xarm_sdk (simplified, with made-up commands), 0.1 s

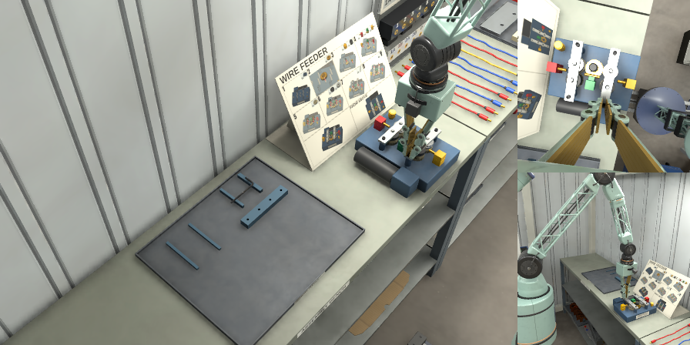R 610 -149 892, 0 -1 -100, -100 -6 0, 7. Base. Camera 122 929 2099, 46 -46 -76, -73 -69 -3
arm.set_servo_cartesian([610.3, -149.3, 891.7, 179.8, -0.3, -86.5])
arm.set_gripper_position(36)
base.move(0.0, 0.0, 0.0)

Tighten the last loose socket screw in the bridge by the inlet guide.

arm.set_servo_cartesian([610.2, -149.3, 890.7, 179.8, 0.1, -106.5])
arm.set_gripper_position(0)
base.move(0.1, 0.0, 0.0)
